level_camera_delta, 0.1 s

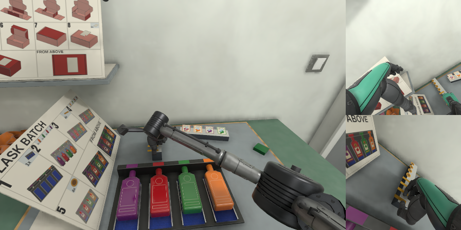R -72 465 482, 0 100 -1, -9 0 100, 6, tips 18 32 107, 18 62 108, 6 43 74, -10 40 66, -22 39 60. L -133 -45 433, -2 98 22, 9 22 -97, 96, tips 15 12 123, 21 -106 124, 4 -106 125, -13 -107 122, -28 -104 102. Base. Head -6 29. Camera 527, 0 53 85, 100 -1 0

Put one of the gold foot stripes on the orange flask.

R500502501500500500500t500500500i500500500m500500500r500500500l500500500 L500500500 B500500500
